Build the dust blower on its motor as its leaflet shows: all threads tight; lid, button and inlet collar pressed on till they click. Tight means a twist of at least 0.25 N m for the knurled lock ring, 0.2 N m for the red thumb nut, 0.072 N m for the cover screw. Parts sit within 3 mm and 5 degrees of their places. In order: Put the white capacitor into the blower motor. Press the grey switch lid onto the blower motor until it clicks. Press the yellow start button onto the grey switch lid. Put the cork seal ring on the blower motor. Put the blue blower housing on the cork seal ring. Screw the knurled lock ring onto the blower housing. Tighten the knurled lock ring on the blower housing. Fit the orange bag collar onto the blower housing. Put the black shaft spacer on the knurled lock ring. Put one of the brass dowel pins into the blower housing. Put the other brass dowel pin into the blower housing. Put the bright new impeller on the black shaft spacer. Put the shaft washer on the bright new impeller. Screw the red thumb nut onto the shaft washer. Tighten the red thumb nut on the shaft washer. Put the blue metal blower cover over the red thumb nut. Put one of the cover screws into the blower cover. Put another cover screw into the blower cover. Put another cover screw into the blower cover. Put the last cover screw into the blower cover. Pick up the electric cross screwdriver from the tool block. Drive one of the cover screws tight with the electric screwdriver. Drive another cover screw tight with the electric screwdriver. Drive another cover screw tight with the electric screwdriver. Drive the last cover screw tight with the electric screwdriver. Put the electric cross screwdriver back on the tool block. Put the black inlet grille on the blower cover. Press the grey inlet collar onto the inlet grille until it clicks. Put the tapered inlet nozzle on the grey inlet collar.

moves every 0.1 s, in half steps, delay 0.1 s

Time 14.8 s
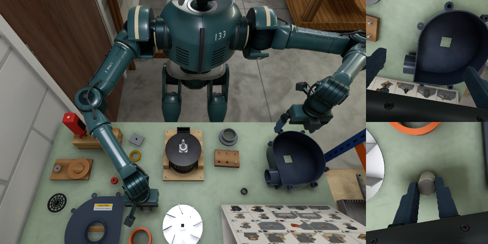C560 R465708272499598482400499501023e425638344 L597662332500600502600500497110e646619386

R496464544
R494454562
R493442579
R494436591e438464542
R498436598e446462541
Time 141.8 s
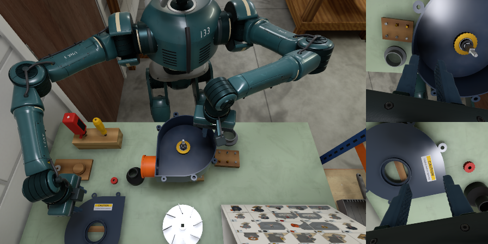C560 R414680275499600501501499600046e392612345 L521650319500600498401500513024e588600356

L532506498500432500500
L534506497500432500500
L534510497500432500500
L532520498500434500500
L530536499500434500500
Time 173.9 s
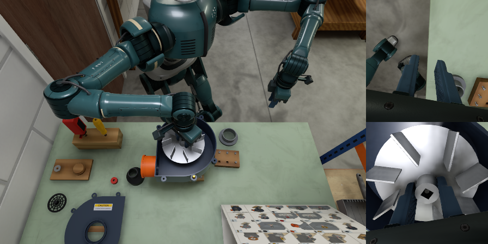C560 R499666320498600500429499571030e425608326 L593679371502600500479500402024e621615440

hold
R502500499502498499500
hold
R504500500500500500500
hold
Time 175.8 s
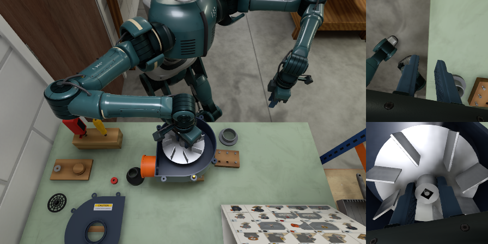C560 R499667320498600500429498570030e425608326 L593679371502600500479500402024e621615440

R502510499
R502510499
R502510499
R501508502
R501508502
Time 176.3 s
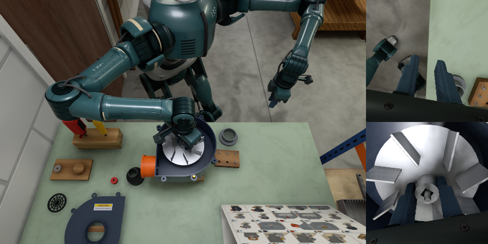C560 R499670320498600500429498570030e425609325 L593679371502600500479500402024e621615440

R503508501
R503506501
R500498500
hold
hold
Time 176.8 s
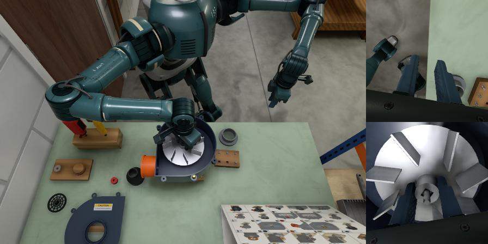C560 R499671320498600500429499570030e425610325 L593679371502600500479500402024e621615440

hold
hold
hold
R503500501500500500514
R503500501500500500510
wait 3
R500496500
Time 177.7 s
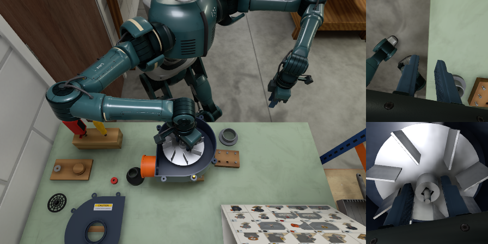C560 R499671320498600500429499570040e426610325 L593679371502600500479500402024e621615440

R500490500
R500482500
R500472500
R500462500
R497458499
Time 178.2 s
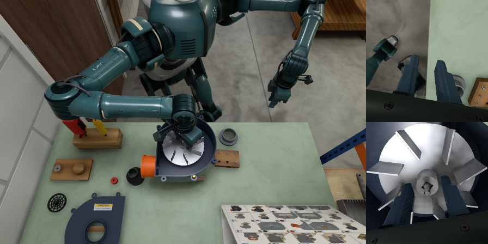C560 R499665320499600500429499570040e425608326 L593679371502600500479500402024e621615440

R490458498500502500500
R483462497500504500500
R466472498500506500500
R444480498500510500505
R419492496501514502500
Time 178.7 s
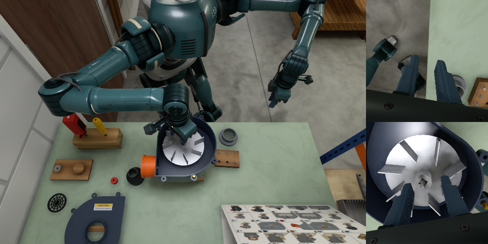C560 R493656320499600500432499573041e421608328 L593679371502600500479500402024e621615440

R399502492501516502500
R392508491500518500500
R388510493500520500500
R391520494499520503500
R394532495499518503500
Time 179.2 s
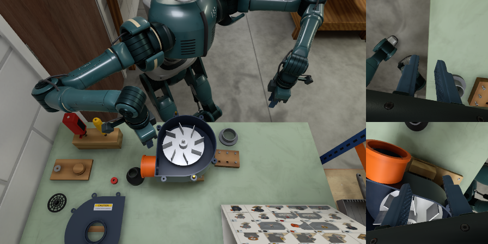C560 R465658318499600501445499583045e401626342 L593679371502600500479500402024e621615440

R395536494501518502500
R398538495501518502500e457534587
R397540493501518502500e459504590
R396542491499518503500e461482591
R396546491498518501500e468468588
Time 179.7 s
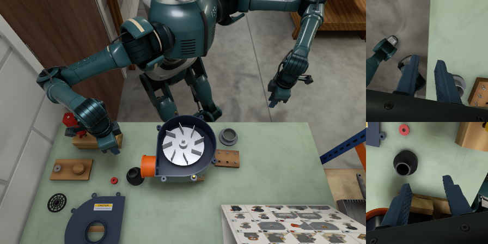C560 R436668317499600501460499592045e388638366 L593679371502600500479500402024e621614440

R395550492498516501500e476458580
R395548494498516501500e486466564
R397546493501518502500e491486551
R398548490500518500500
R397552489498518501500
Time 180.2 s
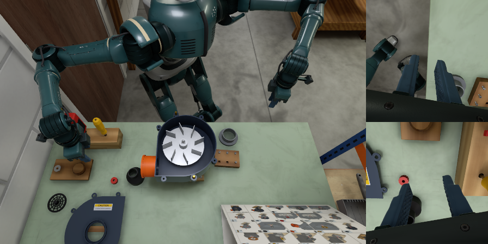C560 R407681315499600501476498597045e383631385 L593679371502600500479500402024e621614440

R401550491498516501500e500506513
R404548492500516500500e501512506
R405548492500518500500e501510497
R408548492499518503500e501510488
R418548495499514503500e502514486
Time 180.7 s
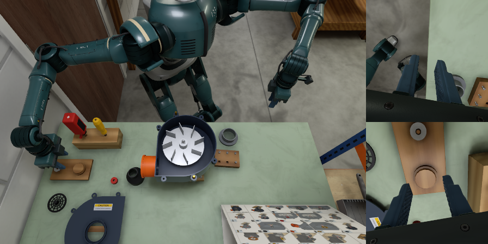C560 R379695314500600501493499600045e383632389 L593679371502600500479500402024e621615440

R432550497498510501500e503520483
R454550497500508500500
R475546499
R492540497
R502534499498500501500
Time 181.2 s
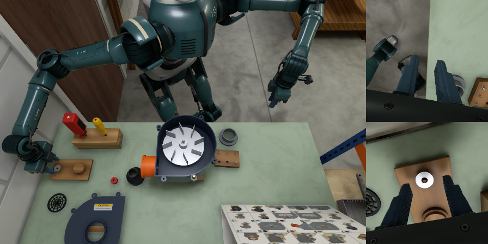C560 R365708313499600501500499600045e383636385 L593679371502600500479500402024e621614440

R502524499
R500516500
hold
hold
hold
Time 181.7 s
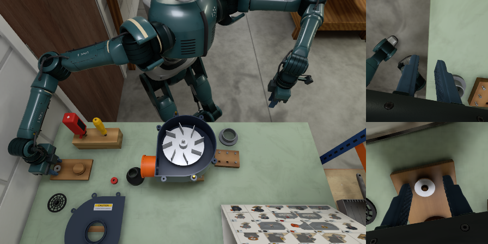C560 R366713313499600501500499600045e384638384 L593679371502600500479500402024e621614440

R501500497
R502500495
R502500495
R501500497500500500471
hold
hold
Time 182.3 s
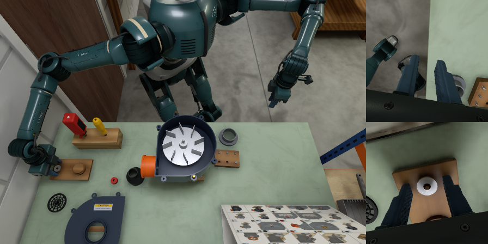C560 R366713312499600501500499600040e384638383 L593679371502600500479500402024e621614440

hold
hold
hold
hold
R500496500
R500492500
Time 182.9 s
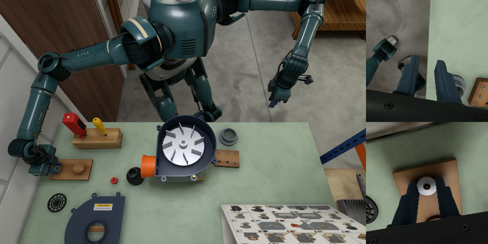C560 R366713312499600501500499600025e384638383 L593679371502600500479500402024e621614440

R500486500
R502478499e499498507
R509470500e498496510
R518464500e497490508
R537460503e497490512
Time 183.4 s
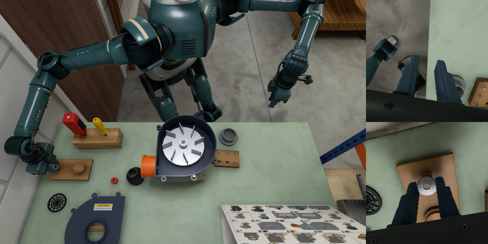C560 R367707312499600501500499600025e383637384 L593679371502600500479500402024e621615440

R558458506
R576456506
R588454505
R597452505e499494503
R602452505e500498496
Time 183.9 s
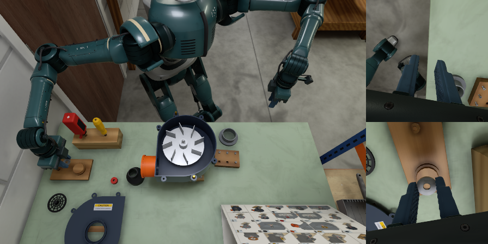C560 R387695313498600500500500600025e383632388 L593679371502600500479500402024e621615440

R602448505e500494487
R603446507e502496477
R602448505
R601452503
R599456504
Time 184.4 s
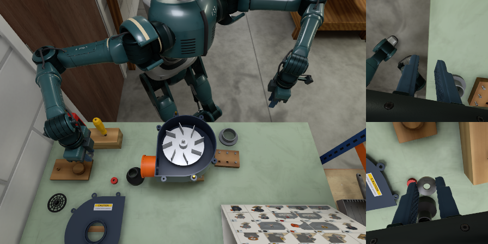C560 R415680315498600500500500600025e383631384 L593679371502600500479500402024e621614440

R597458505e512498441
R596454508e515500438
R595450508e522494430
R596448508e531488419
R596450508
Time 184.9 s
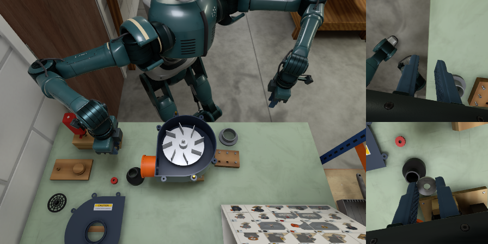C560 R442667317498600500500500600025e387629367 L593679371502600500479500402024e621614440

R600458510
R604466510
R608474509
R612480507
R612488507
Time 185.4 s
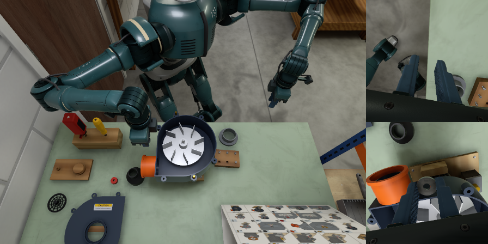C560 R471657319498600501500499600025e401624342 L593679371502600500479500402024e621615440

R608496509e587478432
R595508508e577482448
R577514504
R551516500
R529514500
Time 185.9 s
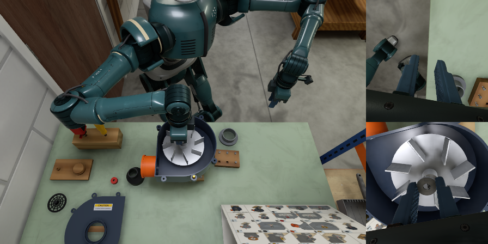C560 R497658321498600501500499600025e424619325 L593679371502600500479500402024e621615440

R512510501
R503508501
hold
hold
hold
R498502501
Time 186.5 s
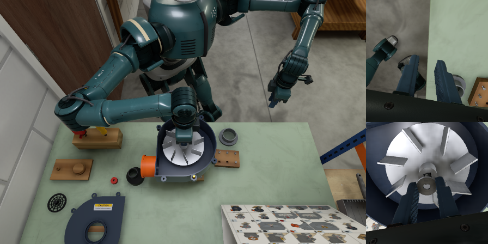C560 R499660321499600501500499600025e427620323 L593679371502600500479500402024e621615440

R496502502
R496504502
R497506504
R497508504
R498510501
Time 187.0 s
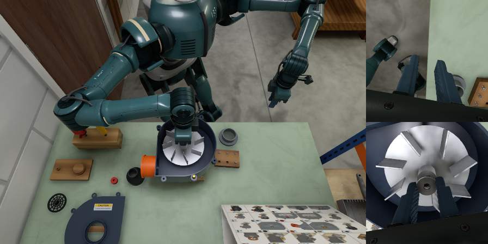C560 R498661321499600501500499600025e426620323 L593679371502600500479500402024e621615440

R500512500
R500512500
R500500500500500500500
hold
hold
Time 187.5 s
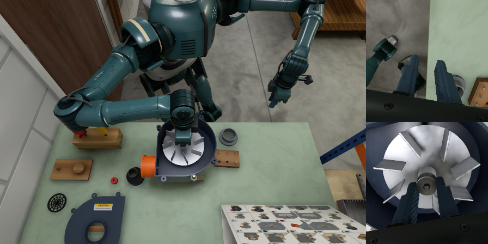C560 R498663321499600500500500600025e425621324 L593679371502600500479500402024e621615440

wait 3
R498500501
R498500501501500502500
R500500500
R501502502
hold
R499502503
R497502504
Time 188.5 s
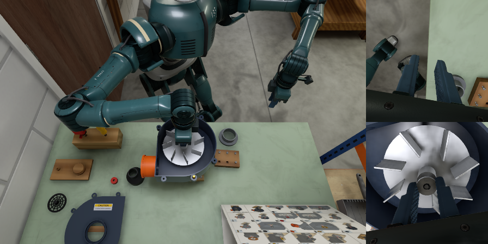C560 R498663321498600500500500600025e426621323 L593679371502600500479500402024e621615440

R496502502
hold
R496502500
hold
R497500499
R497502499
R499502498
hold
R500502500
hold
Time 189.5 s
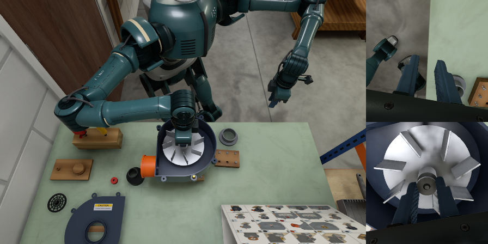C560 R498663321499600501500499600025e426621323 L593679371502600500479500402024e621615440

hold
R498500501
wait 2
R498502501
R498506501
R498508501
R498510501
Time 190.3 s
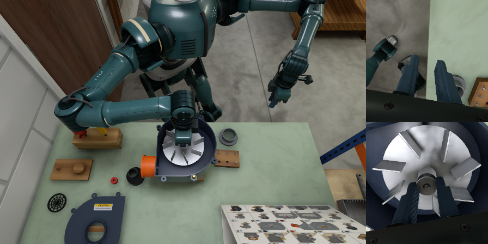C560 R498664321499600500500500600025e426621324 L593679371502600500479500402024e621615440

R497510499
R497510499
R497512499
R496510502
R500500500500500500500
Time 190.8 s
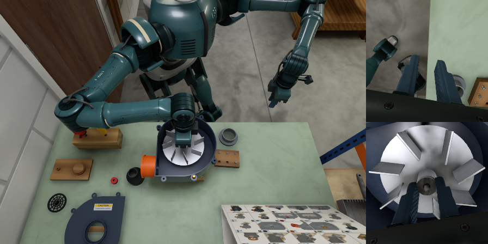C560 R498666321499600501500499600025e425622324 L593679371502600500479500402024e621615440

R498500501
hold
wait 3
R497500499500500500515
R497500499501500502512
hold
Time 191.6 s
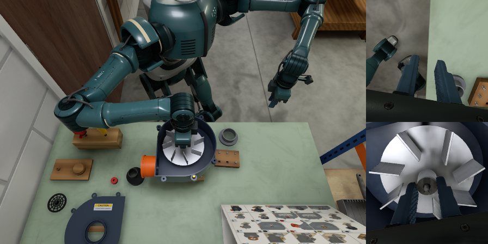C560 R498666321499600501500499600032e425622324 L593679371502600500479500402024e621615440

R500500500500500500500
hold
R500496500
R502490499
R500480500
R498472501
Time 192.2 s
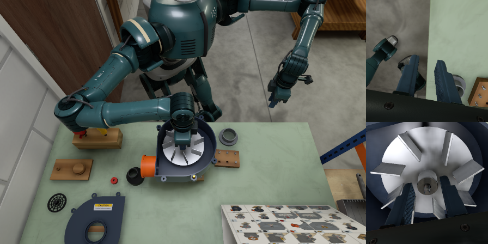C560 R498665321499600501500499600037e425622324 L593679371502600500479500402024e621615440

R493462499500498500500
R488454497500494500500
R472456491500490500500
R451462485500482500507
R429472480500474500500
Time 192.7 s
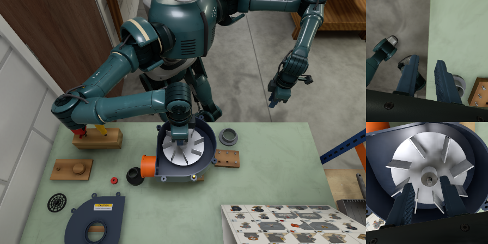C560 R494655320499600501496499600037e423619325 L593679371502600500479500402024e621615440

R409480476500468500500
R398492471500466500500
R394502468501464502500
R396518467501464502500
R404534470500466500500
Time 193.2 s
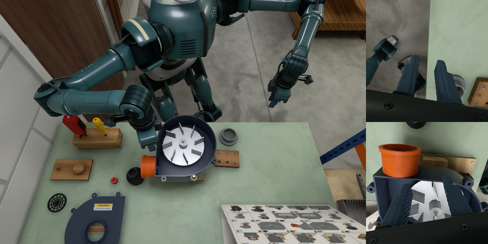C560 R470651313499600501466499594044e405623338 L593679371502600500479500402024e621615440

R416550476500470500500
R426562479498474501500e462516555 Le500498500
R437576483499476503500
R443588487500478500500
R445596486500480500500
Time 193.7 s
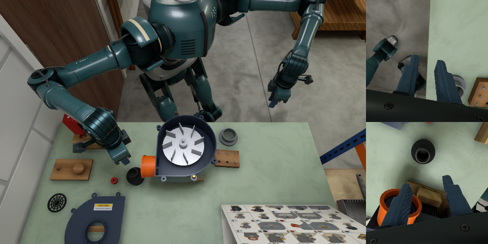C560 R447666306499600500442499581044e392627355 L593679371502600500479500402024e621615440

R445598482498482501500
R447598481498482501500e492502521
R450598484500482500500e496504511
R457592485500486500500e500502500 Le500500500
R468582489500490500500
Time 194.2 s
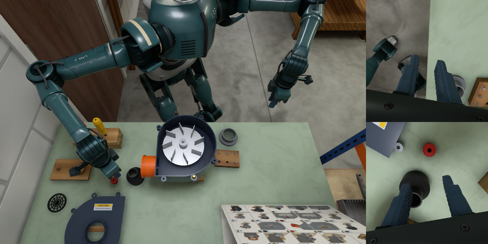C560 R433693302499600501428499569044e389627362 L593679371502600500479500402024e621615440

R481572491498492501500
R487564495498494501500
R492550497
R496538500
R499526503
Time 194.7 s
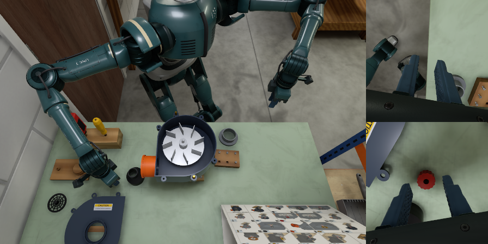C560 R427713299498600500423499564044e391626358 L593679371502600500479500402024e621615440

R499518503
hold
R500502500
hold
hold
R504500498
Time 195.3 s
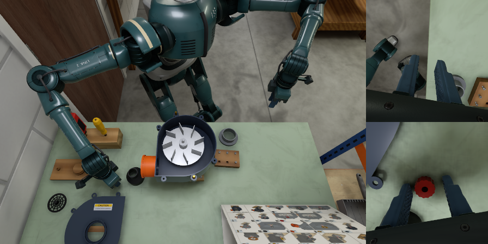C560 R427717300498600500424499564044e391626356 L593679371502600500479500402024e621615440

R505500496
hold
R502500499500500500471
hold
hold
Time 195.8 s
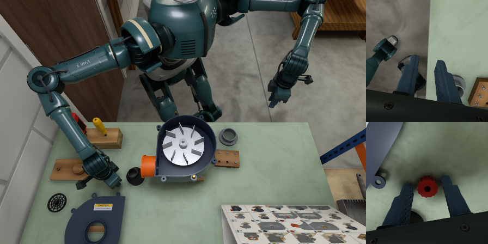C560 R427717299498600500423499564037e392626356 L593679371502600500479500402024e621615440

hold
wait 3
R499498498
hold
R499494498
R499490498
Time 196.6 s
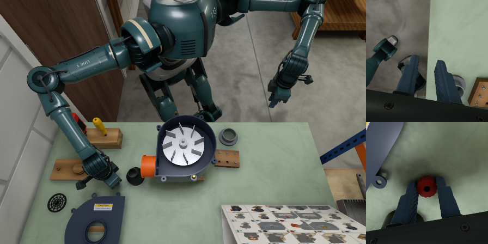C560 R427717299498600500423499564027e392626356 L593679371502600500479500402024e621615440

R503482501500498500500
R505474506500496500500
R510456511500492500500e490504525
R514440516502488499500e485506529
R517426523502482499500
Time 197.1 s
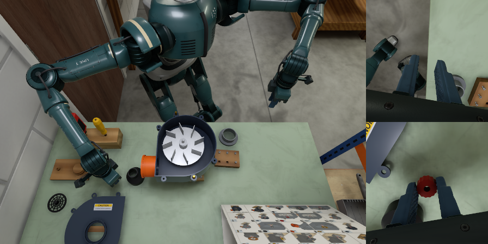C560 R428710300498600500421499562027e390627359 L593679371502600500479500402024e621615440

R521416530500474500500
R532416540500468500500
R544418550502460499500
R553420552503452501500e496504506
R560422553501448502500e501508493
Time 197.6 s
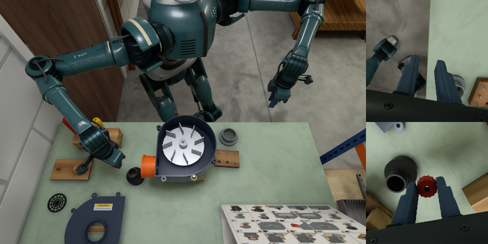C560 R437687310499600499408500538027e387626367 L593679371502600500479500402024e621615440

R566424551500446500500e508506479
R570426549502444499500e515504462
R571428544503442501500
R573428537503440501500
R577436523502438499500
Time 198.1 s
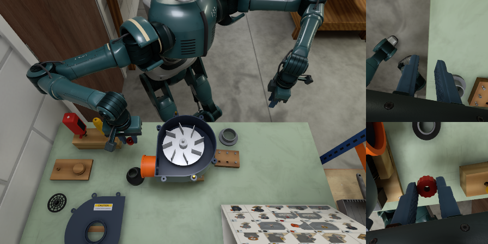C560 R455666323499600498401499487027e390627359 L593679371502600500479500402024e621614440

R583446512502436499500
R590460504502436499500
R596476497500436500500
R597492490500438500500
R595504482501440497500
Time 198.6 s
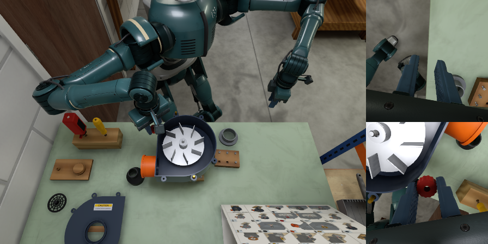C560 R479653327499600499426498433027e408622336 L593679371502600500479500402024e621614440

R584516476501448497500
R569524477499458498500
R545522483497472499500
R524518489497484499500
R510514493500492500500
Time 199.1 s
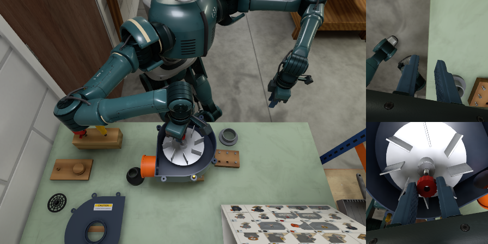C560 R500657322500600499463499407027e426621323 L593679371502600500479500402024e621614440

R503508496
hold
R500500500
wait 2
R500502500
R498504501
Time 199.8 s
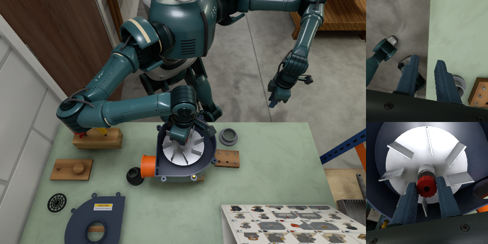C560 R501659321500600499466499406027e427622323 L593679371502600500479500402024e621614440

R496506502
R496508502
R498510501
R500512500
R500512500e495496503
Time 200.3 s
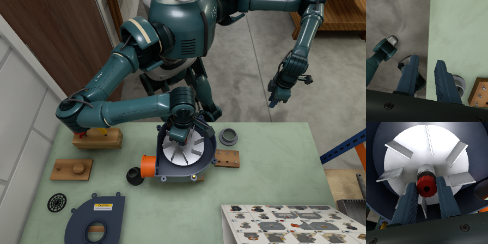C560 R501661321500600499466499406027e426622323 L593679371502600500479500402024e621614440

R500510500
R501510502
R501510502
R500508500
R500500500
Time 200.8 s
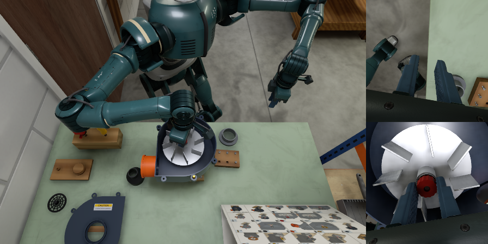C560 R501663321500600499466499406027e426622323 L593679371502600500479500402024e621615440

hold
hold
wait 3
R500500500500546500500
R501500502500590500500
R503500501499604498500
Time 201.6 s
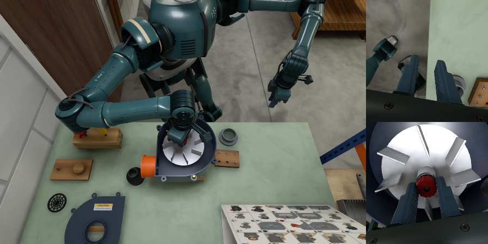C560 R501663321500600499444499417027e426622323 L593679371502600500479500402024e621615440

R503500501499602498500
R503500501500604500500e500494500
R501500502502604499500
R500500500499604498500
R500500500499604498500
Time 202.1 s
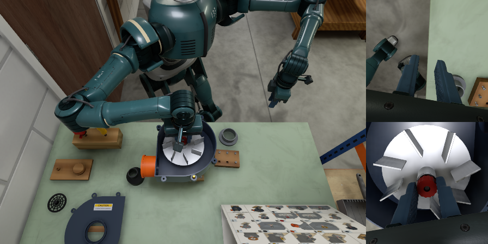C560 R500663320499600499400499501027e426622323 L593679371502600500479500402024e621615440

R500500500499606498500
R500500500499606498500e496496502
R500500500499604498500
R500498500499604498500
R500500500499606498500
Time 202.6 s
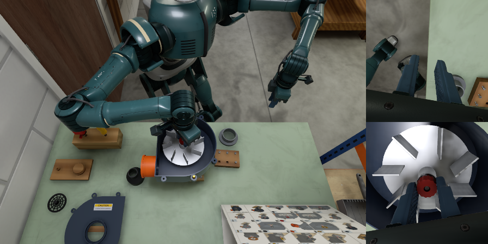C560 R499664320498600500447499585027e426621323 L593679371502600500479500402024e621615440

R500500500499606498500e495494503
R500500500499604498500
R500500500500606500500
R500500500500606500500
R500500500500604500500
